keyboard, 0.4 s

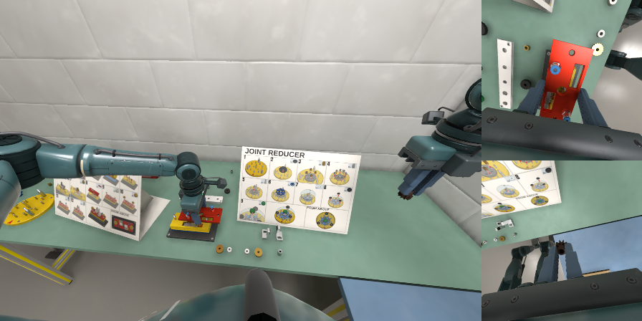R 380 270 243, 1 100 -1, 100 -1 -9, 13. L -138 481 324, 1 100 0, -9 0 -100, 55. Base. Head 5 38. Camera 597, 0 62 79, 100 0 0

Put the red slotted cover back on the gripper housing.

R> x13 L> a37 f9 w6 x10
